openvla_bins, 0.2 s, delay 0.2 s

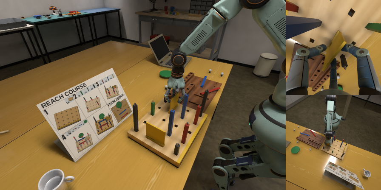R 179 24 891, 3 82 57, -81 -32 49, 42, tips 0 -30 147, 25 15 146, -25 15 146. Base. Camera 1373, -1 -81 -58

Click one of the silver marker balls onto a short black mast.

136 103 140 128 119 120 76 128 128 128 128 128 128 128 128 128 128 128 128
